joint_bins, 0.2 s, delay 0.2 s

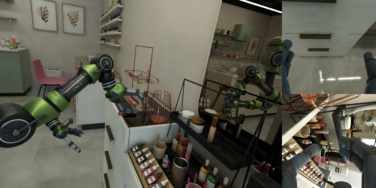R joints -28 41 84 -17 -108 41, 748 -4 976, 84 -30 -46, 42 -17 89, 36, tips 0 -27 145, 12 26 147, -12 26 146. L joints 19 -17 105 58 -73 37, 502 227 674, 76 -5 -65, -8 -100 -2, 126, tips 0 75 145, 12 -74 147, -12 -74 147. Torso joints 495. Camera 503 -580 1231, 38 88 -30, 93 -36 11

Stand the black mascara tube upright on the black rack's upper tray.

127 139 108 160 144 181 72 128 128 128 128 128 128 128 128 128 128 128 128 128 128 128 255 128 128 128 128 128 128 128 128 128 128
